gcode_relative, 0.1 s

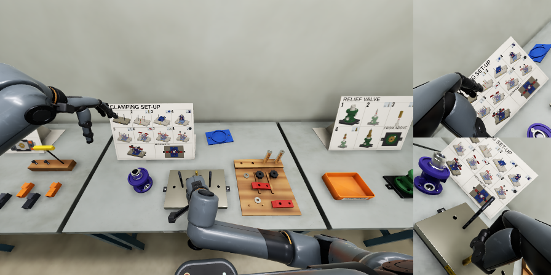R 381 28 88, 7 -1 -100, 98 19 6, 0, tips 36 56 87, 24 50 125, 6 46 83, -13 42 80. L 521 318 345, 0 0 -100, -98 22 0, 96, tips 17 13 122, 29 -106 123, 6 -107 125, -18 -107 121. Base. Head -4 47. Camera 130 -5 687, 68 -4 -73, -6 -100 0

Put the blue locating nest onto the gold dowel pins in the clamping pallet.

T1 M100 (thumb) -1.7 -1.1 -0.5
T1 M100 (index) -0.4 -3.7 -1.5
